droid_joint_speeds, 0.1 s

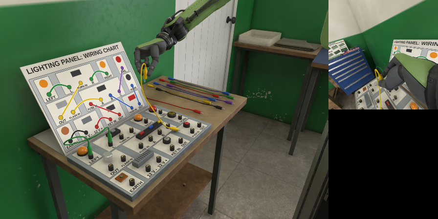R joints -34 85 97 23 127, 454 -365 1058, 19 75 -63, 98 -18 8, 0, tips 15 37 124, 16 59 125, 7 45 63, -11 43 56. Torso joints 819. Camera 588 395 1332, -22 -86 -47, -97 25 1

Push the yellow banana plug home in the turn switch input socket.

[0.01, 0.00, 0.02, -0.06, 0.06, 1.00, 0.000, 0.000, 0.000, 0.000, 0.000, 0.000, 0.000, 0.000, 0.000, 0.000, 0.000, 0.000, -0.012]
